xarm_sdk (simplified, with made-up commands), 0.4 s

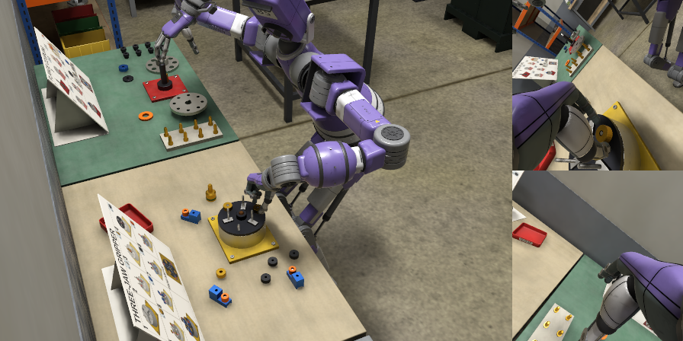R 422 -156 331, 0 0 -100, 100 0 0, 96, tips 15 -12 123, 21 106 124, 4 106 125, -13 107 122. L 393 359 97, 25 -1 -97, 4 100 0, 19, tips 15 -23 124, 16 -71 125, 6 -43 74, -10 -41 66. Base. Camera 888 1447 1211, -32 -70 -64, -90 43 -2
right.set_servo_cartesian([421.7, -155.7, 331.2, -180.0, 0.1, 90.0])
right.set_gripper_position(850)
right.move_thumb(14.9, -11.9, 123.1)
right.move_index(21.1, 105.6, 124.2)
right.move_middle(3.9, 106.2, 125.3)
right.move_ring(-12.6, 106.7, 121.6)
left.set_servo_cartesian([393.1, 359.4, 96.6, -179.8, 14.5, 177.6])
left.set_gripper_position(166)
left.move_thumb(14.5, -23.1, 124.1)
left.move_index(15.6, -70.6, 125.0)
left.move_middle(6.3, -43.2, 74.0)
left.move_ring(-9.7, -40.5, 65.5)
base.move(0.0, 0.0, 0.0)

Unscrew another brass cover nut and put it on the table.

right.set_servo_cartesian([421.9, -155.8, 331.1, -179.9, 0.1, 90.0])
left.set_servo_cartesian([393.1, 360.4, 90.4, -180.0, 14.3, 131.3])
left.set_gripper_position(165)
left.move_thumb(14.5, -23.6, 124.1)
left.move_index(15.3, -69.5, 125.0)
left.move_middle(6.3, -43.3, 73.9)
left.move_ring(-9.7, -40.5, 65.6)
base.move(-0.1, 0.0, 0.0)
